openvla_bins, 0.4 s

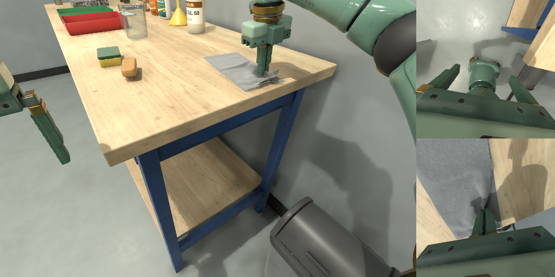R 149 -189 547, 10 73 68, 91 -35 24, 3. L -245 42 243, 7 82 57, 83 -37 42, 110. Camera 1135, 0 -76 -65

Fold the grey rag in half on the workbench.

123 122 119 128 128 128 12 128 128 128 128 128 128 255
